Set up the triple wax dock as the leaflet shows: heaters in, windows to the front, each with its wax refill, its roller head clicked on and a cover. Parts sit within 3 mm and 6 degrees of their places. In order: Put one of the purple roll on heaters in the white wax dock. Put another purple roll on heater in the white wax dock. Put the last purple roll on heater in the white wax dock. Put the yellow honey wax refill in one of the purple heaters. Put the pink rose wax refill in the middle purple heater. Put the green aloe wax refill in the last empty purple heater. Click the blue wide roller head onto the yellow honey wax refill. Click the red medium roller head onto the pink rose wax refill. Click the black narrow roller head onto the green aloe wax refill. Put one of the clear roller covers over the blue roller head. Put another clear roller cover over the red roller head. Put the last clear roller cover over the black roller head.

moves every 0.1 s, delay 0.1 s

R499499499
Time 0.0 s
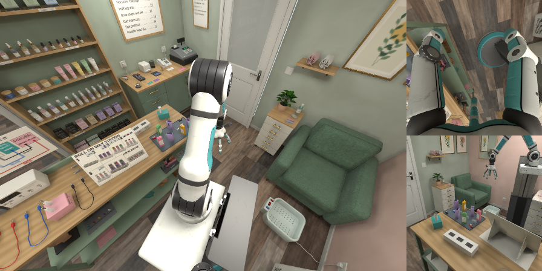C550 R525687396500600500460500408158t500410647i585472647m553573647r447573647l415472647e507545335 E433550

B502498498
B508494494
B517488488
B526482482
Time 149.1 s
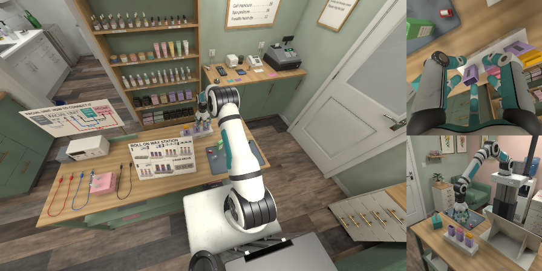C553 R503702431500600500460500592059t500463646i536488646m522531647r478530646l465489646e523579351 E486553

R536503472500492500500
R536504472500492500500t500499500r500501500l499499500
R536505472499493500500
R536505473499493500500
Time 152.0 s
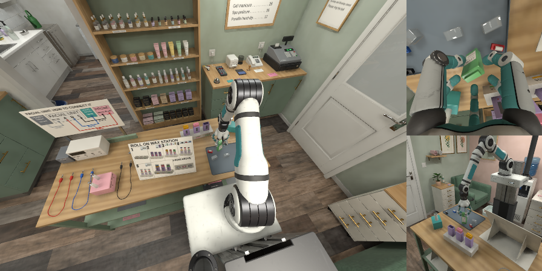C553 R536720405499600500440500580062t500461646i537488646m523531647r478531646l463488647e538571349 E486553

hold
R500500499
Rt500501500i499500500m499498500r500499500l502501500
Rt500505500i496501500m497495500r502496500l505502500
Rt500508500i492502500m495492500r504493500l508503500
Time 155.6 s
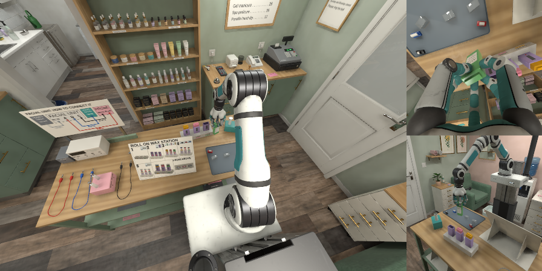C553 R526685423500600499450501587022t500480645i528492648m511515646r489516645l472491648e534561342 E486553

R478499540500509500500
R478498540500509500500
R479499538501508500500m495488493r502493497
R481502534501507501500
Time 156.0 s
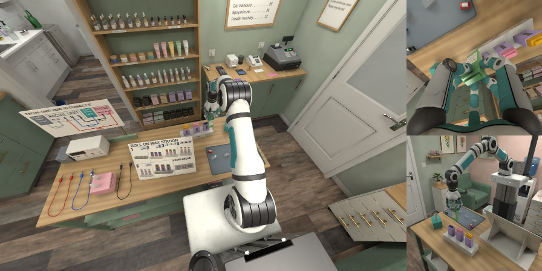C553 R516685440500600498463502593022t500480645i528492648m511515646r489516645l472491648e530576351 E486553

R486505524
R492507514
R497504506501500500500
Ri478505489l525506488
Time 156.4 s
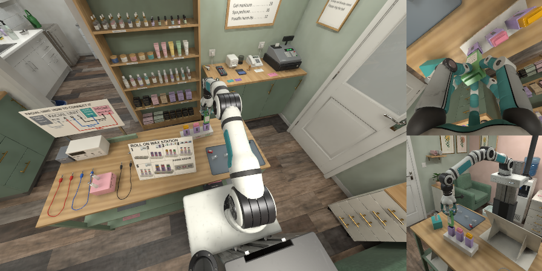C553 R510687451499600498469501595022t500480645i528491648m511515646r489516645l472491648e527591357 E486553

hold
hold
R501499499
Rm496488494
hold
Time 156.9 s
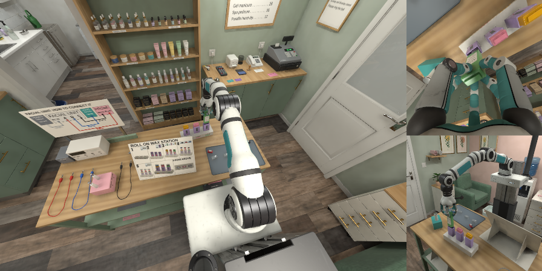C553 R509688452499600499469501595022t500480645i527491647m511515646r489516645l472491648e527592358 E486553

R500500498499500499500
R499501498498500498500
R499503498
R500503498
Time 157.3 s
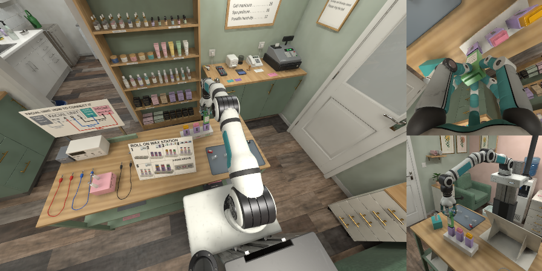C553 R509689452501600497469503595022t500480645i527491647m511515646r489516645l472491648e526594358 E486553

R501502499
R501501499
R501501498
R501501498
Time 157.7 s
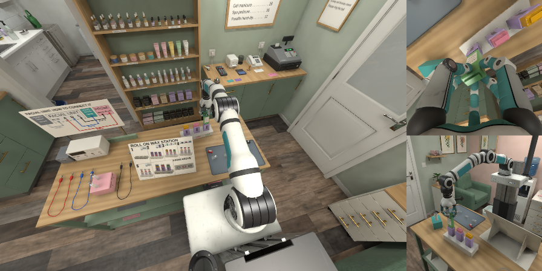C553 R509690452501600497469503595022t500480645i527491647m511515646r489516645l472491648e526596358 E486553

R501502498
R501502499
R501502499t500506497i477506488m497488494r501493497
R501503499
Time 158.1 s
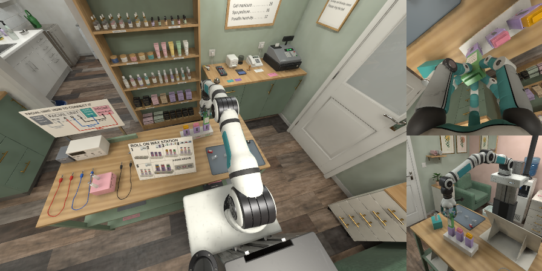C553 R509691452501600497469503595022t500480645i527491647m511515646r489516645l472491648e526596358 E486553

R501504498
R501504499
R500504499
R501504499
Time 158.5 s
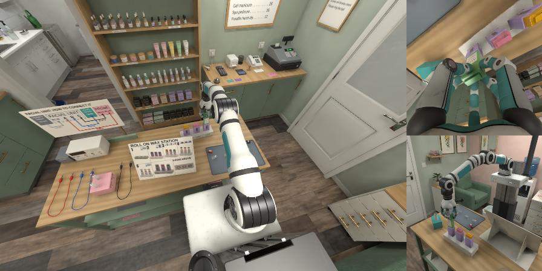C553 R509694452501600497469503595023t500480645i527491647m511515646r489516645l472491648e526597359 E486553

R501503499
R501504498
R501504498
R501504498
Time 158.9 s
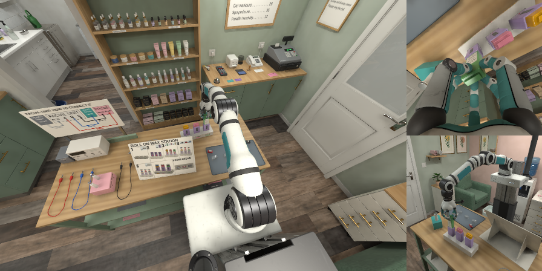C553 R509696452501600497469503595023t500480645i527491647m511515646r489516645l472491648e526599359 E486553

R501504499
R500504499
R500504498
R501504498
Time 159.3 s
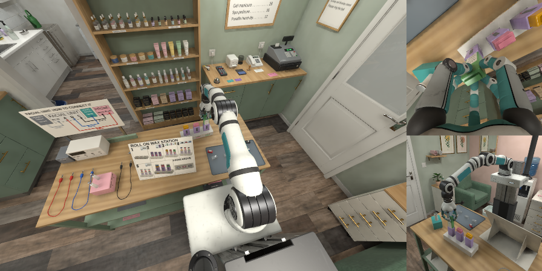C553 R508699452501600497469503595023t500480645i527491647m511515646r489516645l472491648e525600359 E486553

R501505498
R501505499
R501505499m498488495
R501505499
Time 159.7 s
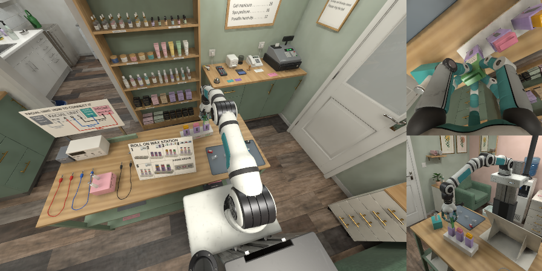C553 R508701452501600497469503595023t500480645i527491647m511515646r489516645l472491648e525602360 E486553

R501505499
R501504499
R501503499
R501504498
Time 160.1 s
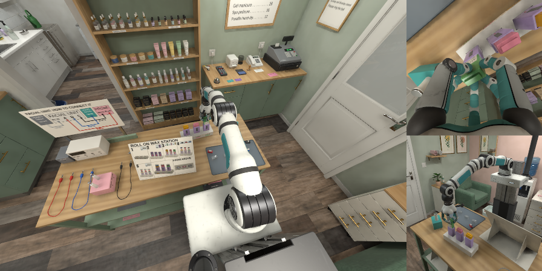C553 R509704452501600497469503595023t500480645i527491647m511515646r489516645l472491648e525604360 E486553

R501504498
R501504498
R501504499
R501505499
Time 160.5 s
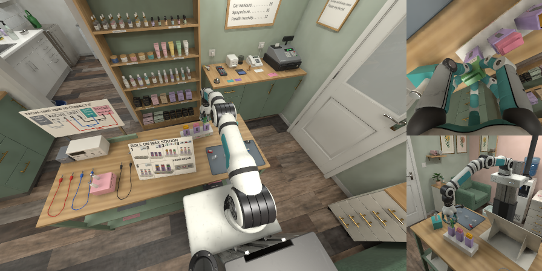C553 R509706452501600497469503595023t500480645i527491647m511515646r489516645l472491648e525605360 E486553

R501504499
R501504498
R500504498
R500504498
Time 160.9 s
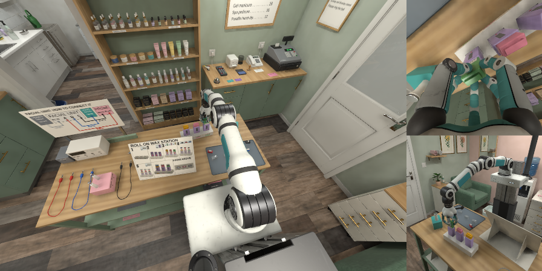C553 R509709452501600497469503595023t500480645i527491647m511515646r489516645l472491648e525607361 E486553

R500504499
R501504499
R501504499
R501504499
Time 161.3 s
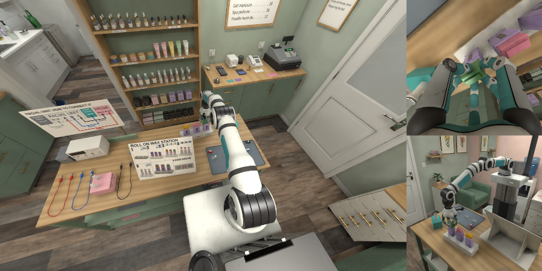C553 R508711452501600497469503595023t500480645i527491647m511515646r489516645l472491648e525609361 E486553

R501505499
R501505498
R501503498
R501501498
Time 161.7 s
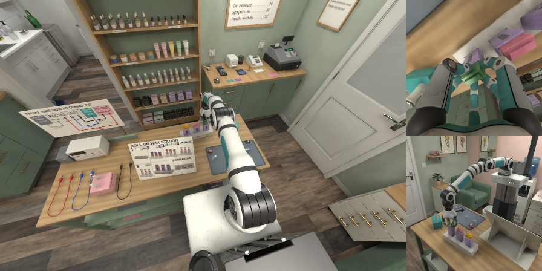C553 R508714452501600497469503595023t500480645i527491647m511515646r489516645l472491648e525612361 E486553

R501501499
R501502499
R500502499
R500502498
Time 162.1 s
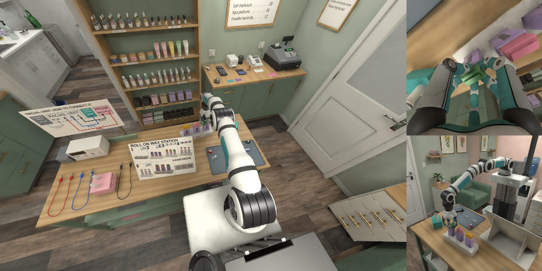C553 R508715452501600497469503595023t500480645i527491647m511515646r489516645l472491648e525613361 E486553

R501498498
hold
hold
hold
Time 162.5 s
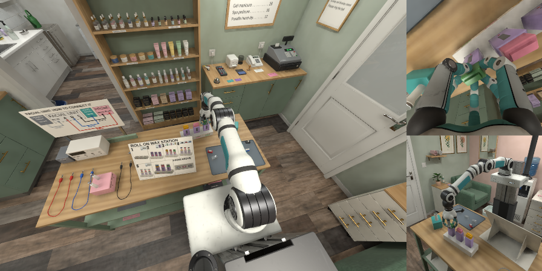C553 R508715452501600497469503595023t500480645i527491647m511515646r489516645l472491648e525613361 E486553

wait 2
R500499498t500503499i488503495m499494498r501497499l513503495
Rt500499500i499500500m500499500r500499500l501500500
Ri501500500m500501500r500501500l499500500
Rm501501500r499501500
Rt500500499i500500499l500500499
Rt500499500i501500500m502501500r499501500l500500499
R501499499t500494500i504498500m504504500r497504500l496499500
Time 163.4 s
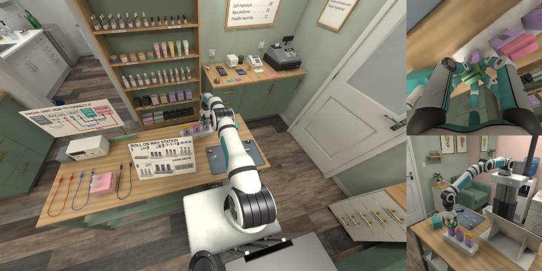C553 R508715452501600497469503595026t500478646i529491648m511517647r488517646l469491648e525612361 E486553

Rt500490501i507497500m508510500r494508501l494498499
Rt500487501i509497499m509512500r491511501l492497498
Ri506498499r492510501l496498499
Rt500494500i502499499l499499499
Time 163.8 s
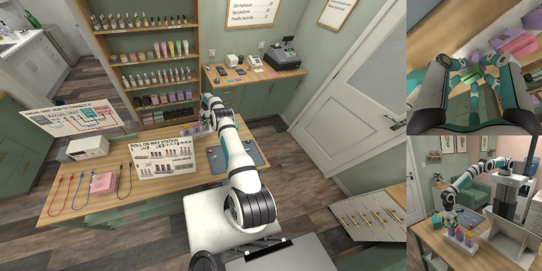C553 R508715452501600497469503595048t500467647i536488647m519526646r482525646l463489647e525613361 E486553

Ri499500500l502500500
R501497499i498501500
R501494499
R501489498l501500500
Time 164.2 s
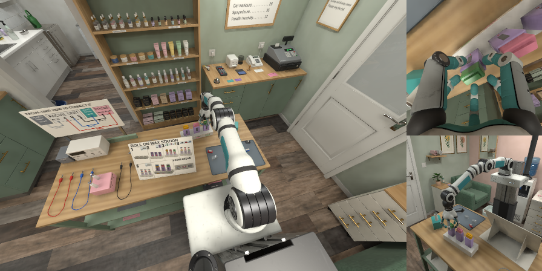C553 R508714452501600497469503595058t500463646i536488647m521530647r478530647l464488647e525613361 E486553

R501484498
R501480499
R502480498
R502482499
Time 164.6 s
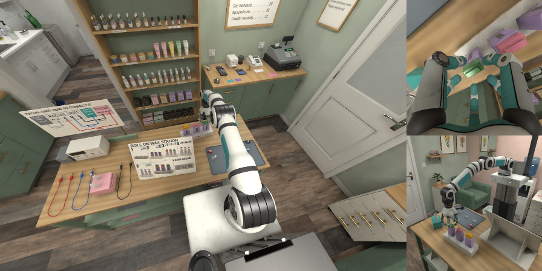C553 R508708452501600497469503595058t500463646i536489647m521530647r478530647l464488647e525608361 E486553

R502487498
R501493498
hold
R501498499
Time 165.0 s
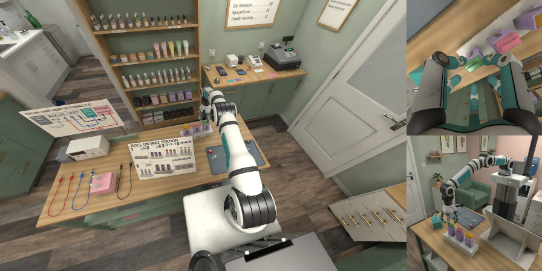C553 R509703452501600497469503595058t500463646i536489647m521530647r478530647l464488647e525603360 E486553

hold
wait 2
R504498496501503500500
R508497493501506500500
R514495489501510501500
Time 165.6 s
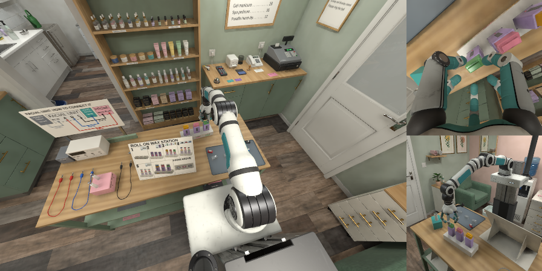C553 R510703451501600498472503596058t500463646i536489647m521530647r478530647l464488647e526602360 E486553

R518495486501514501500
R520495485501517500500
R520497485501518500500
R519498486501518500500
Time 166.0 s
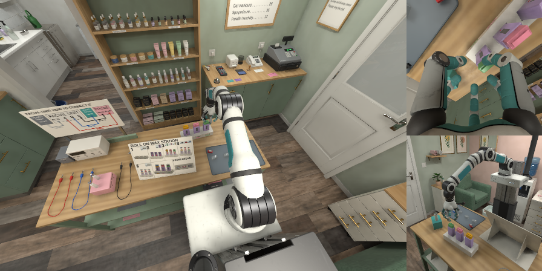C553 R517702446500600499493501600058t500463646i536489647m521530647r478530647l464488647e529591358 E486553

R518500487501518500500
R516501489500519500500
R515503489500519500500
R516503489500518500500
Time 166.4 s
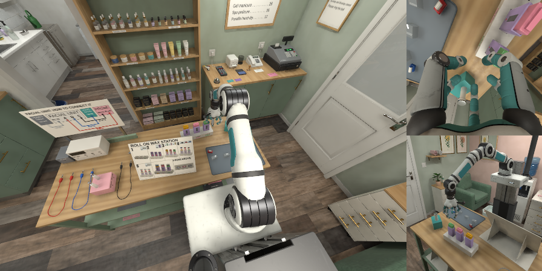C553 R524702441500600500521500598058t500463646i536489647m521530647r478530647l464488647e532584356 E486553

R516502490500518500500i499500500m499499500r501499500l501500500
R516502490500518500500m501500500r500499500
R516502490500518500500m501500500
R516503490500518500500m500501500
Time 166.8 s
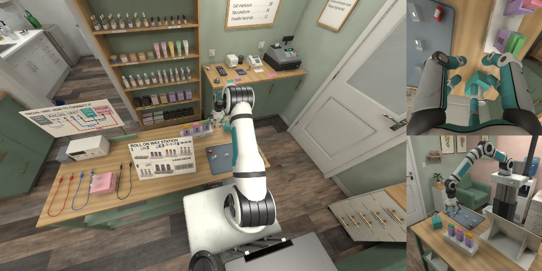C553 R530704437500600500547500588057t500463646i535489647m521529647r479529647l465488647e535581354 E486553

R516504490500518500500
R516503490500518500500
R516502490500518500500
R515503490500518500500
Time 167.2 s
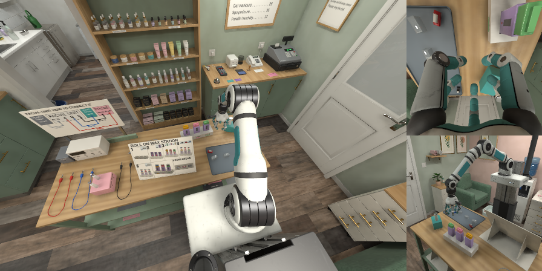C553 R537706433500600500569500572057t500463646i535489647m521530647r478529647l465488647e539579354 E486553

R515504490500519500500
R516503491500519500500
R515502491500518500500
R515502490500518500500
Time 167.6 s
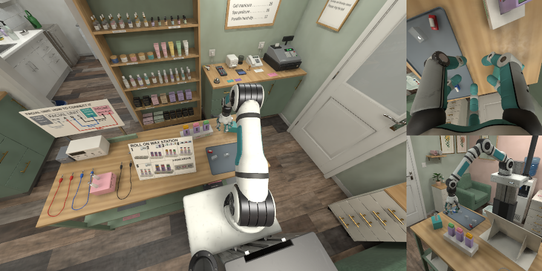C553 R544707429500600500587500550057t500463646i535489647m521530647r478529647l465488647e542577353 E486553

R515503489500518500500
R515503490500518500500
R516503489500518500500
R517504489500518500500
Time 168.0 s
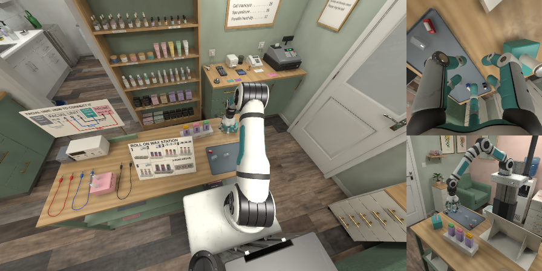C553 R550709426500600500597500524057t500463646i535489647m521530647r478529647l465488647e545576352 E486553

R516505489500518500500
R517506490500518500500
R518507490500518500500m500499500r501500500
R518508489500519500500t500501500
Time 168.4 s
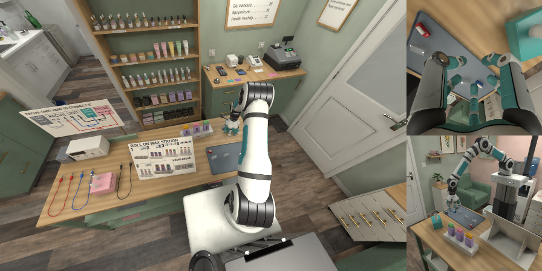C553 R557712421500600500600500497057t500463646i535489647m521530647r478529647l465488647e549575351 E486553

R518509489500519500500
R518509489500518500500
R518509490500518500500
R518509490500518499500
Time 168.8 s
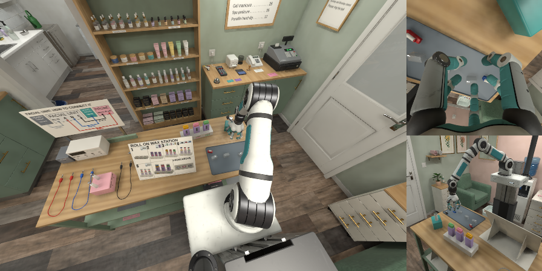C553 R565716417499600500595500469056t500464646i535489647m521529647r479529647l465488647e554576351 E486553

R518509489500518499500
R517508489500518500500
R518507489500518500500
R518508490500518500500
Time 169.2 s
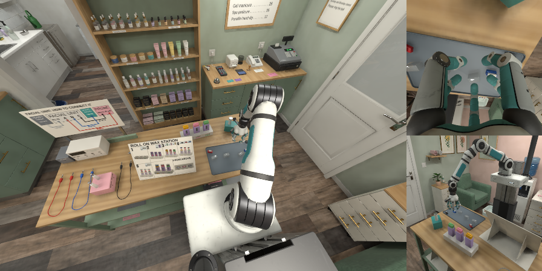C553 R573720413500600500583500444056t500464646i535489647m521529647r479529647l465488647e558577351 E486553

R518508489500518500500
R518508489500518500500
R519508489500518500500
R519508489500518499500
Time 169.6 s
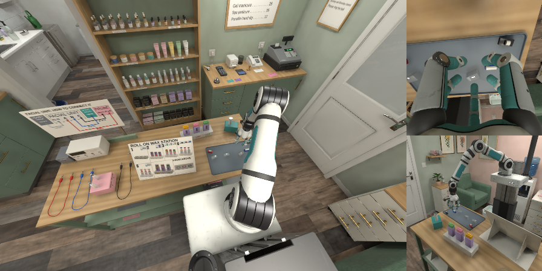C553 R581724409499600500565500424056t500464646i535489647m521529647r479529647l465488647e563579351 E486553

R519509489500518499500
R518511489500519500500
R517512490501519500500
R515511491501517500500
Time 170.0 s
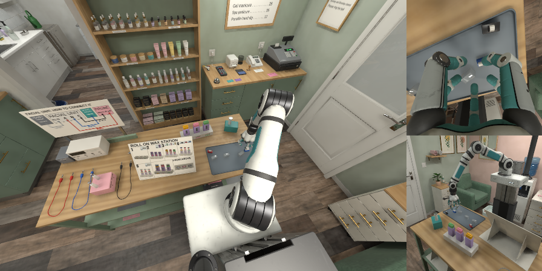C553 R589729405500600500541500409056t500464646i535489647m521529647r479529647l465488647e568582350 E486553

R513510492500515500500
R510509494500512499500
R507506495500508499500
R503503497500504500500
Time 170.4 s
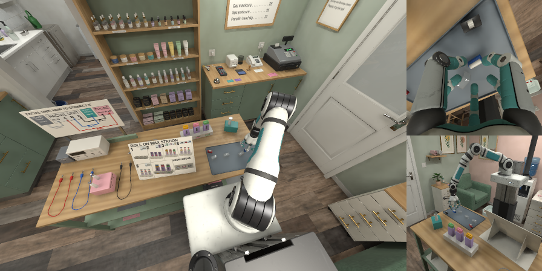C553 R594733402500600500521500402056t500464646i535489647m521529647r479529647l465488647e572585350 E486553

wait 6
R499499499
hold
hold
hold
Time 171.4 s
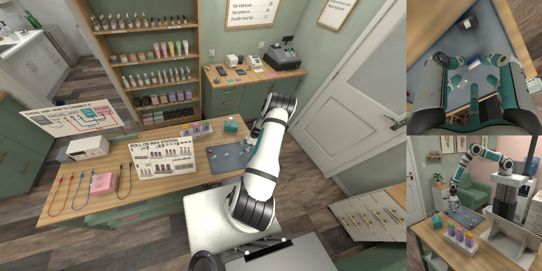C553 R594734402500600500519500402056t500464646i535489647m521529647r479529647l465488647e573586350 E486553

R500500498
R500502498
R500504498
R500505499
R499505499
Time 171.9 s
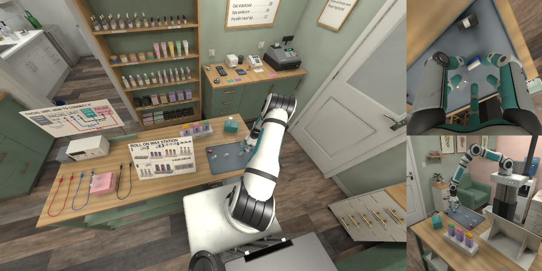C553 R594736402500600500519500402056t500464646i535489647m521529647r479529647l465488647e573587351 E486553

R499505499
R499505499
R500505499
R500505499
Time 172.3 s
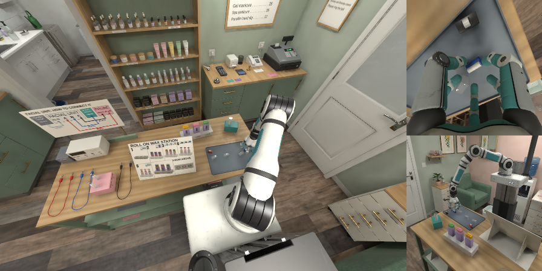C553 R594738402500600500519500402056t500464646i535489647m521529647r479529647l465488647e573589351 E486553

R500504499
R500504498
R500505498
R500505499
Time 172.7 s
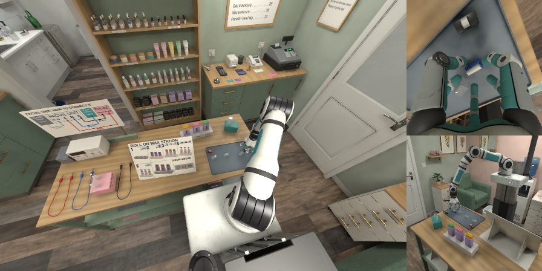C553 R594741401500600500519500402056t500464646i535489647m521529647r479529647l465488647e574591352 E486553

R500505499
R500505499
R500504499
R500503499
